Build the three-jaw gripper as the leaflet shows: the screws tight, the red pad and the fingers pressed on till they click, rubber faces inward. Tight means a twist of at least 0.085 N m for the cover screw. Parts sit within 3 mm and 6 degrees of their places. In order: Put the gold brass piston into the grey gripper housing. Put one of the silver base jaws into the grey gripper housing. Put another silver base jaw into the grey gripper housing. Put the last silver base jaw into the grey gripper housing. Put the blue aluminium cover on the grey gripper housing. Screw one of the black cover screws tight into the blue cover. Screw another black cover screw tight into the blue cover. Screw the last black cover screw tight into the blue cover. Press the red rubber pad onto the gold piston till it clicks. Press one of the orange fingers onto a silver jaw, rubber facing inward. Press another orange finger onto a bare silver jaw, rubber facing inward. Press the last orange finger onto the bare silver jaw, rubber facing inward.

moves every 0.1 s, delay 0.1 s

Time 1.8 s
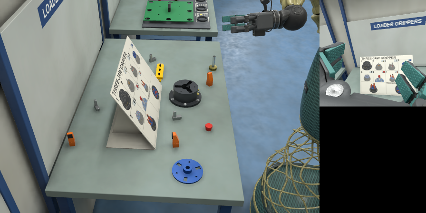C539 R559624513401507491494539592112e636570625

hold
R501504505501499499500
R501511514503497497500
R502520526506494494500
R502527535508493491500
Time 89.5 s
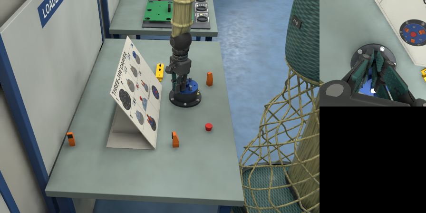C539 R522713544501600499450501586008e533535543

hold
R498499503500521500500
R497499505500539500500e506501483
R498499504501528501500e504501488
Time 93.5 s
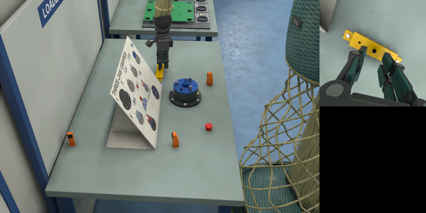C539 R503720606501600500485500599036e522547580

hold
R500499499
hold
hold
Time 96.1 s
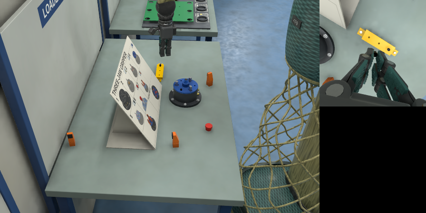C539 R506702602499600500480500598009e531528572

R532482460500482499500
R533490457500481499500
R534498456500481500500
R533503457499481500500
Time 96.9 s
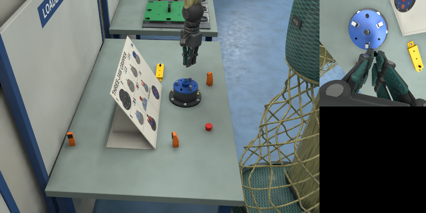C539 R535695565500600501430499571009e539517572

R514530482499492500500e477536510
R505527493499497500500e481532510
R502516498500499500500e489520510
R501505500
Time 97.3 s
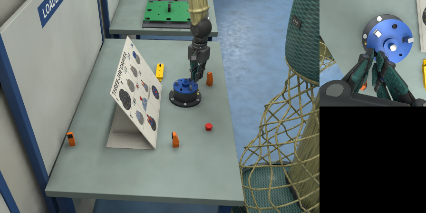C539 R542707556500600500421500561009e529532576

hold
hold
hold
R501502500
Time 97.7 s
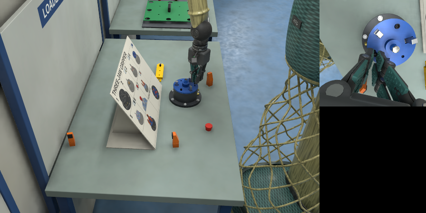C539 R542708556500600500421499561009e528533578

R501504500
R501504500
R500503500
R500502500
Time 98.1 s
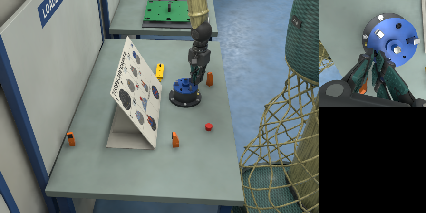C539 R543710556500600500421500561009e527535579

R500502500
R500504500
R500505500
R500504499
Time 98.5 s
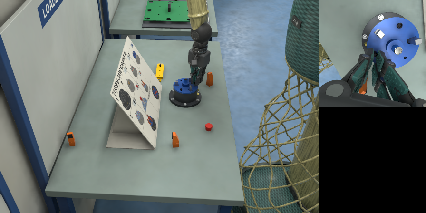C539 R543711557500600500421500561009e526537579

R500503499
hold
hold
R502501498500520500500
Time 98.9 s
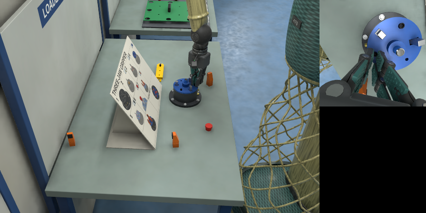C539 R543712556500600500421500561009e526538580

R504501495500541500500
R504501494499549500500e496519552
R502501495498546500500e498521551
R501501497499529500500e499514535
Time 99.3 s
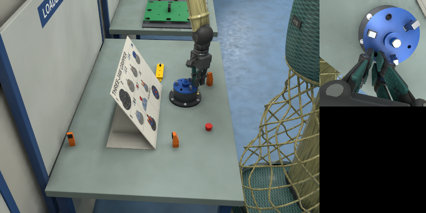C539 R544712555499600501459499591009e524543593

hold
hold
R504500503500501500514
R506500506500501500503
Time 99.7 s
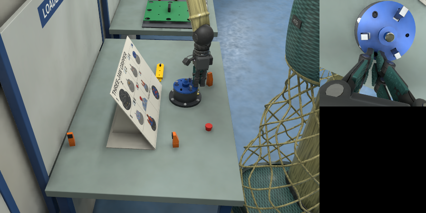C539 R544712554500600500483500599009e524546602

R498500504
R488500499
R489500495
R496500491
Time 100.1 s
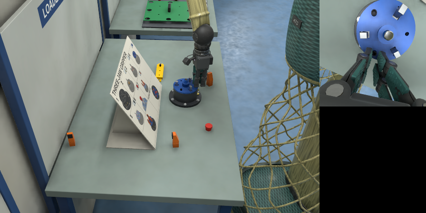C539 R544713554500600499483501599014e524546602

R508500494
R515499498500500500500
R513499504
R504499508
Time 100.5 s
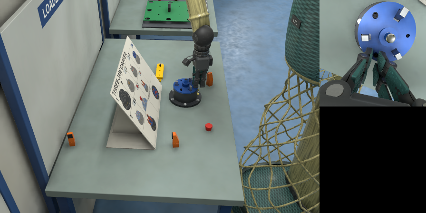C539 R545713553499600500484499599013e524547602

R493500505
R485500501
R488500495
R497500491
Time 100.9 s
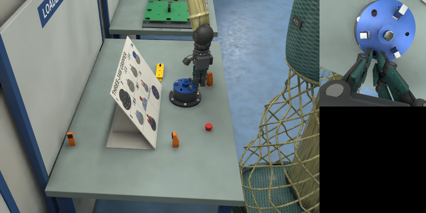C539 R544713554500600499483501599013e524546602

R509499494
R515499498
R512500504
R504500508
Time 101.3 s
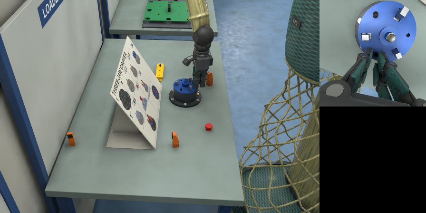C539 R545713553499600500484499599014e524547602

R493499505
R485499501
R488500495e500493483
R497500491
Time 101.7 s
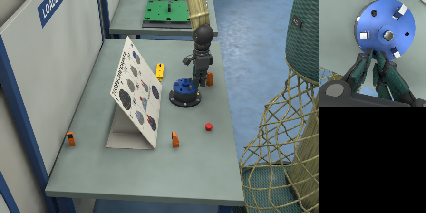C539 R544712554500600499483501599013e524546603

R508499493
R515499498
R513499504
R504499508
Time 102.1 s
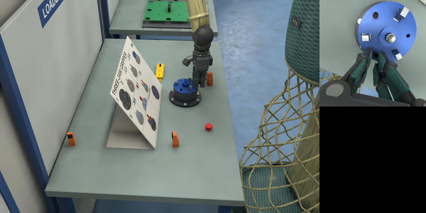C539 R545713553500600500484500599014e524547601

R492500505
R485500501
R488500495
R496500491
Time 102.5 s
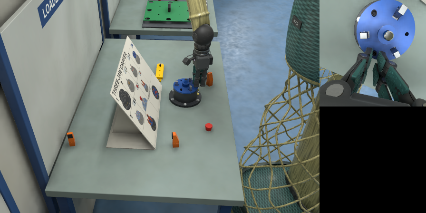C539 R544712554500600499483501599013e525546602

R508500494
R515500498
R513499504
R504499508
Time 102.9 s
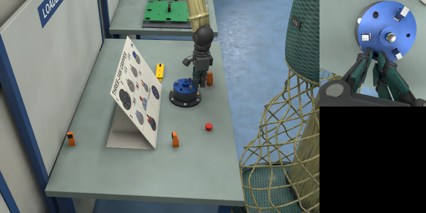C539 R545713553500600500484500599014e524547602

R492500505
R485500501e500491487
R489500495
R497500491
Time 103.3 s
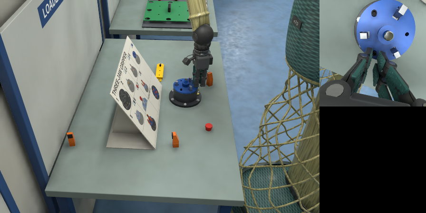C539 R544712554500600499483501599014e524546602

R508500494
R515500498
R513501501
R506502502
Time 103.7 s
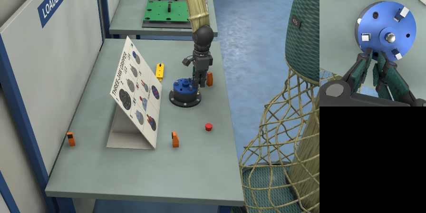C539 R545713553500600500484500599014e524547601

R501502501
hold
hold
R500500504
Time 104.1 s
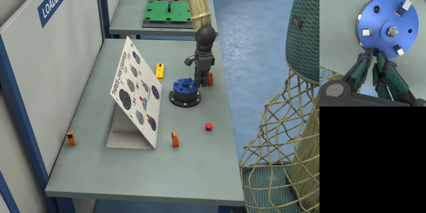C539 R546713554500600500484500599012e524548603

R499498506
R492498503
R485498500
R488498495
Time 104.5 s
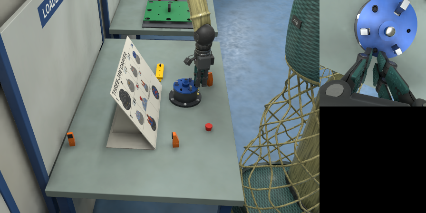C539 R545713554500600499483501599014e524547603

R495499491
R507499493
R514499498
R513499504
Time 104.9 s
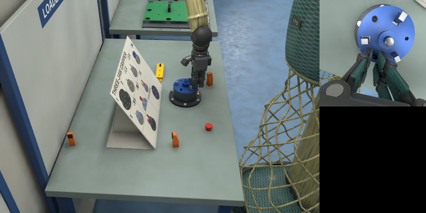C539 R543713553500600500484500599014e524546600

R504500508
R493500505e502494497
R485500501e501491486
R488500495
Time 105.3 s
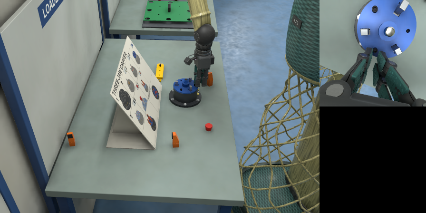C539 R545712554500600499483501599014e524546603

R496500491
R508500494
R515500498
R513500504
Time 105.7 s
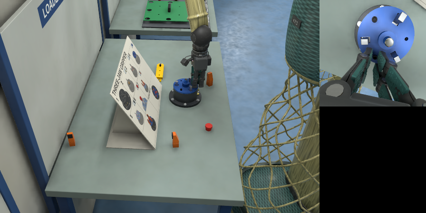C539 R543712553500600500484500599014e524546599

R504500508
R493500505
R485500501
R488500495
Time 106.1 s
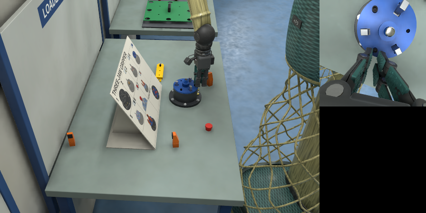C539 R545712554500600499483501599014e524547603

R496500491
R508499494
R515499498
R513499504
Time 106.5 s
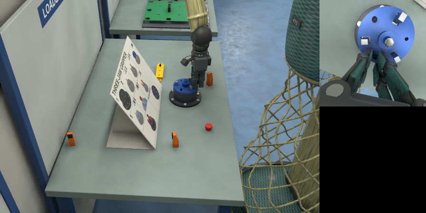C539 R543713553500600500484500599014e524546600

R504500508
R492500505e502494497
R485500501
R488500495
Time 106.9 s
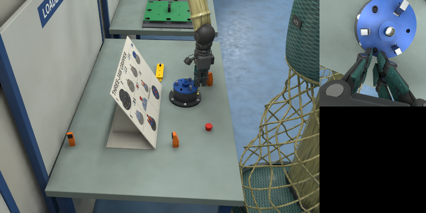C539 R546712555500600499483501599014e524546603

R497501491
R508500494
R515500498
R513500504
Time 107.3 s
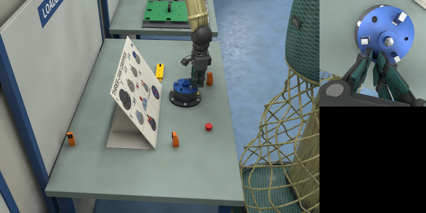C539 R543712553500600500484500599014e524545599

R504500508
R493501506
R485501501
R489501495
